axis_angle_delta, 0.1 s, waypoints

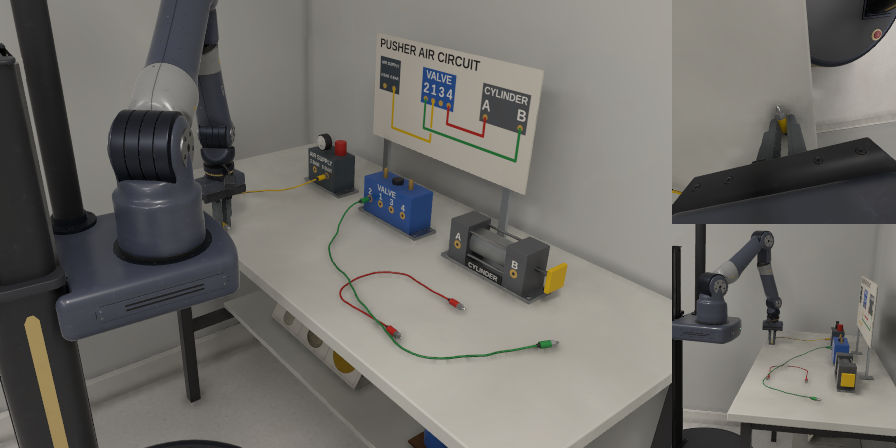R 294 324 792, 0 0 -100, -98 -19 0, 11. Base. Camera -207 -975 1460, 48 76 -44, 85 -53 1

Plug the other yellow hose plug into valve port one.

position: 2.4 -1.5 7.1; rotation: 0.00 0.00 1.00 15.1; gripper: 0.0
base: 0.0 0.0 0.0
